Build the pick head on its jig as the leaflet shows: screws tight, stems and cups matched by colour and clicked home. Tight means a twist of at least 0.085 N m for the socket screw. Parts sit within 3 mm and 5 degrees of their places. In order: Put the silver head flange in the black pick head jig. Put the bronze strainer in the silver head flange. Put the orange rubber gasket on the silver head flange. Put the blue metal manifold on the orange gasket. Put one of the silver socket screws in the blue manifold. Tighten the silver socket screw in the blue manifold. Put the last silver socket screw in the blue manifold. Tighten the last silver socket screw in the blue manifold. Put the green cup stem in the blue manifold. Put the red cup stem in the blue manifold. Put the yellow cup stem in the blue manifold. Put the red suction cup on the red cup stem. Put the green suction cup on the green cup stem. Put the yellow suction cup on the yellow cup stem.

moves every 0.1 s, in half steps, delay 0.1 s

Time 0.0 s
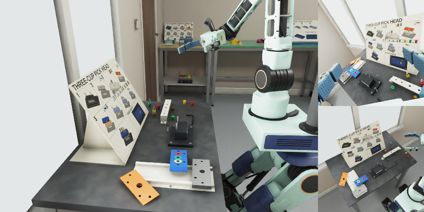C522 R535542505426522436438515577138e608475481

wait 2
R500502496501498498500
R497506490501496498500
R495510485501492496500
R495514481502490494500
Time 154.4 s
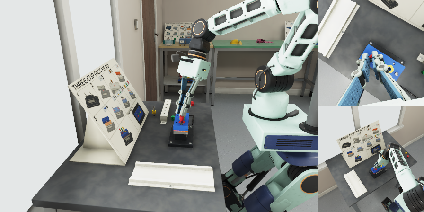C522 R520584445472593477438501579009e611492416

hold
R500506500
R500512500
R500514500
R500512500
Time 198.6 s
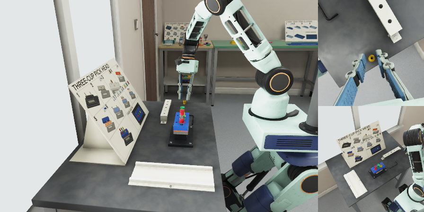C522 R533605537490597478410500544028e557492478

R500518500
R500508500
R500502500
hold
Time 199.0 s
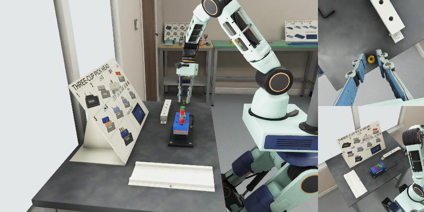C522 R533608537489597478410500544028e555494479

R501500498500500500473
hold
R500500500
hold
hold
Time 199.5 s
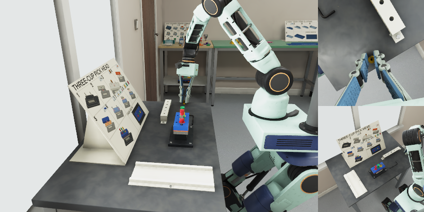C522 R533608537489597478410500544015e555494479

hold
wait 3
R500494500
R500486500
R500472500
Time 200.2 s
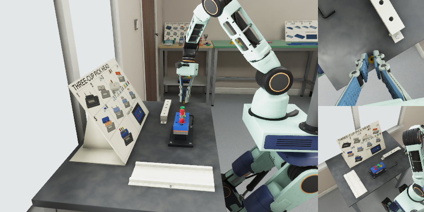C522 R533608537489597478410500544014e555494479

R500460500
R500460500e513488488
R500468500
R500484500
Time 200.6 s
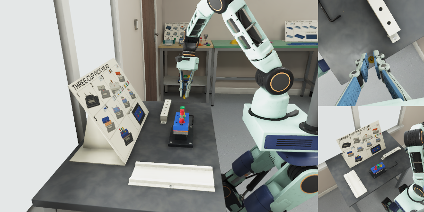C522 R533600537489597478410500544014e558491477

hold
R500500500
hold
R499496497
R497478481500498500500
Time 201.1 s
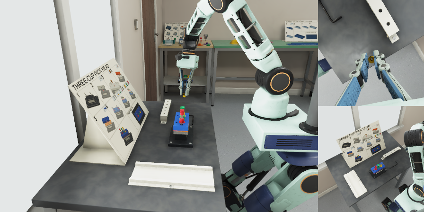C522 R533598537489597478410500544014e559490477

R496454462500496500500
R494432441500492500500
R491424427500490500500e578460452
R490428414499490497500e587464455
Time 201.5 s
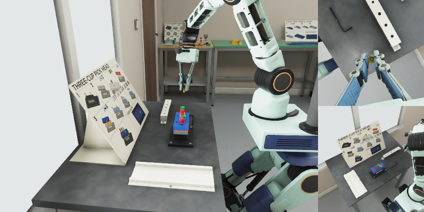C522 R531587528490597478408499540014e568485470

R490440407499490497500e592468470
R491458410498488499500e593472494
R491474410496488499500e606472536
R490488407496490499500
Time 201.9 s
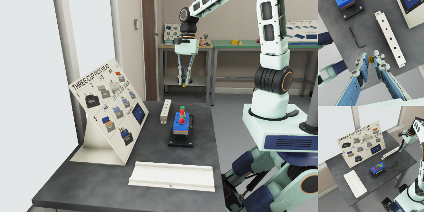C522 R529576508492597478406500533014e589477464

R488494402497488501500e604492607
R487500398497488501500e562502577
R487500393499488502500
R486504384498488499500
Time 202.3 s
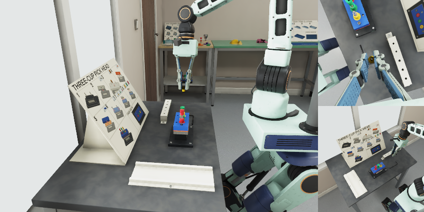C522 R526575487494597477403500524014e608475481

R487508389498488499500
R489512394497486501500
R490510412497488501500
R492508439497494501500
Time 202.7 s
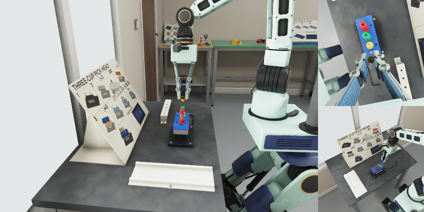C522 R523577463497597476401500515014e607474478

R495504470
R499502491
hold
hold
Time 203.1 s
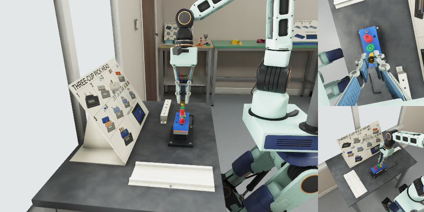C522 R522578458497597475401500513014e605474475

hold
R500502500
R500506500
R500510500
R500510500
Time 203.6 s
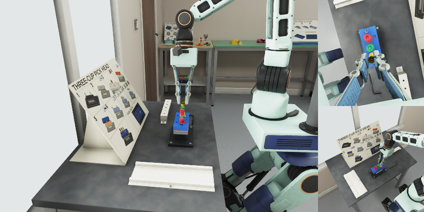C522 R522579458497597475401500513014e605474475

R500510500
R500510500
hold
hold
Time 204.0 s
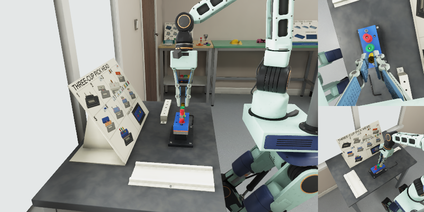C522 R522581458497597475401500513014e604474473

hold
R500508500
R500514500
R500510500
